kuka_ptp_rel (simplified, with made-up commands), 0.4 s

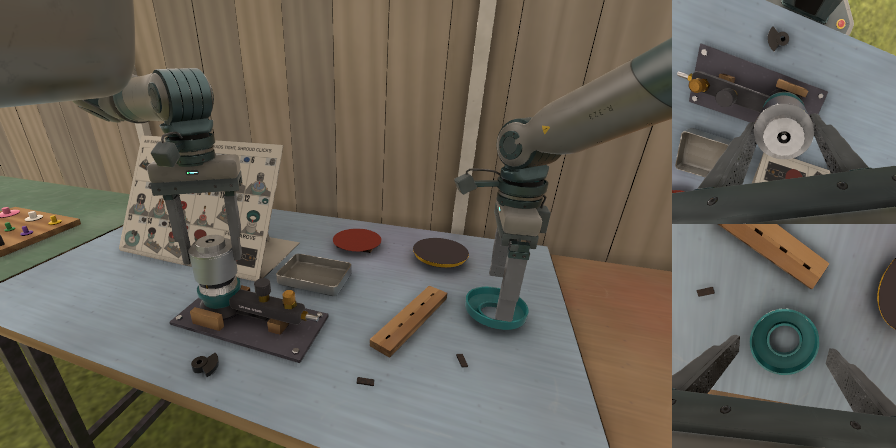R joints 61 64 -100 102 -113 59 -50, 482 -439 58, 0 0 -100, 100 9 0, 121. L joints 58 20 -102 132 52 -94 144, 306 33 132, 0 0 -100, -50 87 0, 72. Torso joints 937. Base. Camera -105 -379 431, 83 36 -42, 39 -92 -2

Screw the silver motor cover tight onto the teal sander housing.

L: PTP_REL {A1 -0.32, A2 0.08, A3 -0.25, A4 -0.48, A5 -0.49, A6 0.36, A7 -0.36}
L: GRIP(64.6)
